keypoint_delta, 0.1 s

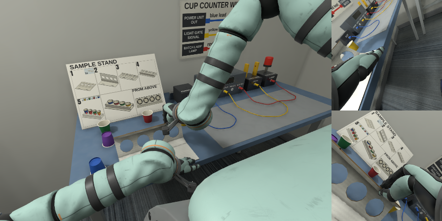R -8 345 499, -16 92 37, -37 -40 84, 0, tips 13 30 104, 18 40 105, 7 42 105. L 38 448 313, 9 99 -8, -41 -4 -91, 25, tips 46 -87 62, 22 -120 81, 3 -129 85. Base. Camera 444, -2 51 86, 100 4 0

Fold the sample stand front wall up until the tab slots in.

R504499490501501499498497506t503527486i497480488m498492495 L500506505503499505490500478t500500500i500500500m494509509
